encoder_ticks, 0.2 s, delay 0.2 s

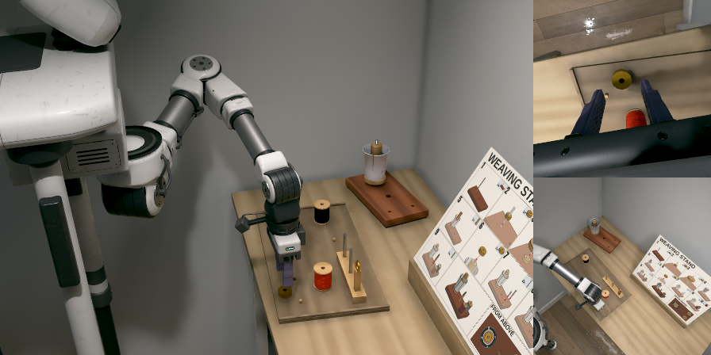R joints -65 105 101 144 90 71 -78, 529 -22 911, 0 0 -100, -2 100 0, 48. Torso joints 679. Base. Camera 278 -1185 1857, 16 85 -51, 98 -21 -4
1307,3247,3195,3684,3066,2861,1156,48,679,0,0,2048

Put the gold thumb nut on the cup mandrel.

1335,3206,3287,3670,3161,2837,1085,48,680,0,0,2048
